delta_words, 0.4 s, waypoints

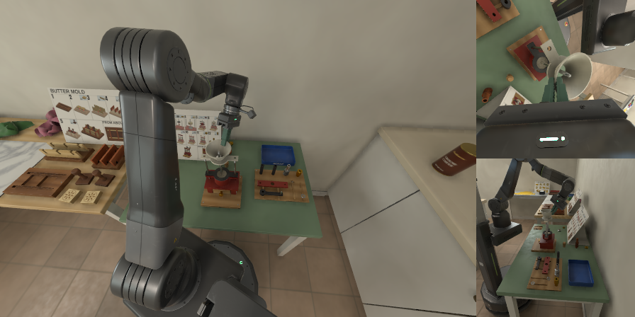R -58 472 476, -25 86 -45, -41 -52 -75, 4. Base. Head -61 50. Camera 776, 0 77 64, 100 0 0

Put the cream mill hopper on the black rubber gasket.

R down 9 away 1 tipaway 0 close 4 B500500500
